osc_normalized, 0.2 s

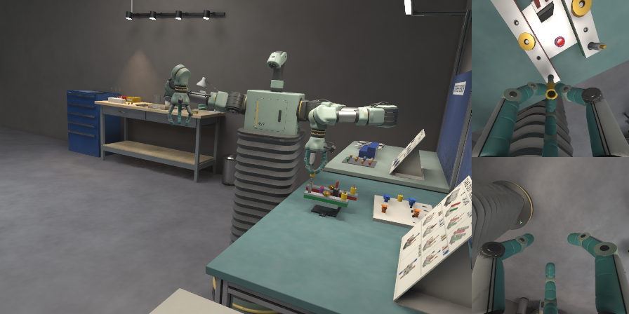R 283 -421 270, 0 0 -100, 1 -100 0, 63, tips 0 -39 147, 34 20 147, -34 20 147. L 341 277 144, 0 0 -100, 99 -11 0, 14, tips 0 17 145, 12 -7 145, -12 -7 145. Base. Camera 1818 453 513, -92 -33 -23, -36 93 7

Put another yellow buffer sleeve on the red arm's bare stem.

[0.000, 0.000, 0.000, 0.000, 0.000, 0.000, 0.12, 0.000, 0.000, 0.000, 0.000, 0.000, 0.000, 0.000, 0.000, 0.000, 0.001, -0.003, -0.028, 0.000, 0.000, 0.000, 1.00, 0.000, 0.000, 0.000, 0.000, 0.000, 0.000, 0.000, 0.000, 0.000, 0.000, 0.000, 0.000]
